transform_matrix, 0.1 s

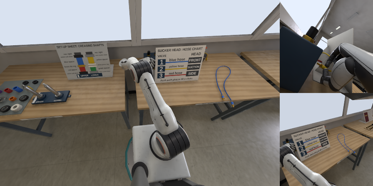R 724 -60 891, 1 -75 -66, -9 -66 74, 0, tips 26 51 155, 26 78 157, 10 65 89, -15 62 79, -32 60 72. Base. Camera 13 150 1518, 56 -5 -83, -10 -100 0
matrix: 0.996 -0.090 0.013 0.724 -0.051 -0.663 -0.747 -0.060 0.076 0.743 -0.665 0.891; gripper: 0.000; thumb: 0.026 0.051 0.155; index: 0.026 0.078 0.157; middle: 0.010 0.065 0.089; ring: -0.015 0.062 0.079; little: -0.032 0.060 0.072
base: 0.000 0.000 0.000

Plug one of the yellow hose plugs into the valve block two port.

matrix: 0.999 -0.048 -0.006 0.731 -0.037 -0.676 -0.736 -0.076 0.031 0.735 -0.677 0.889; thumb: 0.027 0.059 0.151; index: 0.027 0.072 0.153; middle: 0.010 0.064 0.088; ring: -0.015 0.062 0.078; little: -0.031 0.059 0.072
